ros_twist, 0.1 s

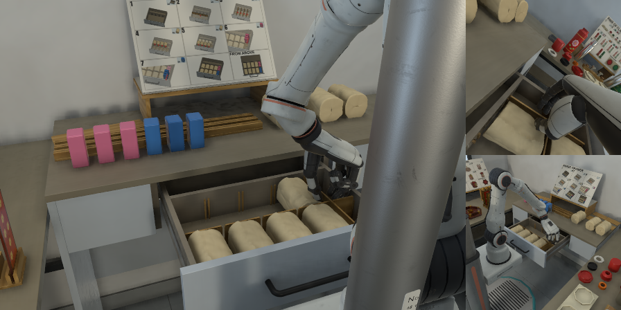R 463 -147 71, 0 0 -100, 0 -100 0, 20, tips 21 47 176, 33 88 178, 9 88 178, -14 57 94, -31 55 85. Base. Camera -231 335 583, 85 -30 -44, -34 -94 -1

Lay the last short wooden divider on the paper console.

twist: {linear: {x: -0.001, y: 0.002, z: -0.028}, angular: {x: 0.00, y: 0.00, z: 0.00}}
gripper: {position: 0.024}
thumb: {thumb_x: -0.004, thumb_y: -0.015, thumb_z: -0.001}
index: {index_x: 0.000, index_y: 0.000, index_z: 0.000}
middle: {middle_x: 0.000, middle_y: 0.000, middle_z: 0.000}
ring: {ring_x: 0.000, ring_y: 0.000, ring_z: 0.000}
little: {little_x: 0.000, little_y: 0.000, little_z: 0.000}
cmd_vel: {linear: {x: 0.000, y: 0.000}, angular: {z: 0.00}}
